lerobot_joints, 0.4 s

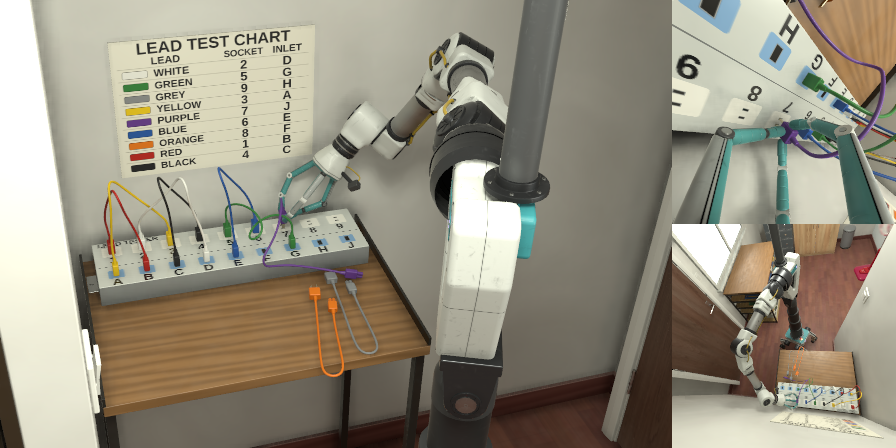R joints 41 89 -104 65 16 39 54, 405 -717 901, 58 23 -78, 69 36 63, 13, tips 0 -4 195, 16 6 199, -16 6 198. Torso joints 518. Base. Camera 100 1110 2116, 9 -83 -56, -99 -12 3
{"j1.pos": 41.0, "j2.pos": 88.9, "j3.pos": -103.9, "j4.pos": 64.8, "j5.pos": 15.6, "j6.pos": 38.6, "j7.pos": 53.8, "grip.pos": 7, "thumb_x.pos": 0.0, "thumb_y.pos": -4.5, "thumb_z.pos": 194.8, "index_x.pos": 16.2, "index_y.pos": 6.2, "index_z.pos": 198.5, "middle_x.pos": -15.7, "middle_y.pos": 5.8, "middle_z.pos": 198.3, "t1.pos": 518.2, "forward.pos": 0.0, "left.pos": 0.0, "turn_left.pos": 0.0}

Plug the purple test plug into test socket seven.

{"j1.pos": 41.1, "j2.pos": 89.1, "j3.pos": -103.9, "j4.pos": 64.9, "j5.pos": 15.4, "j6.pos": 38.6, "j7.pos": 54.0, "grip.pos": 0, "thumb_x.pos": 0.0, "thumb_y.pos": -0.5, "thumb_z.pos": 193.8, "index_x.pos": -11.7, "index_y.pos": -0.9, "index_z.pos": 188.5, "middle_x.pos": 10.2, "middle_y.pos": -1.1, "middle_z.pos": 188.3, "t1.pos": 518.2, "forward.pos": 0.0, "left.pos": 0.0, "turn_left.pos": 0.0}
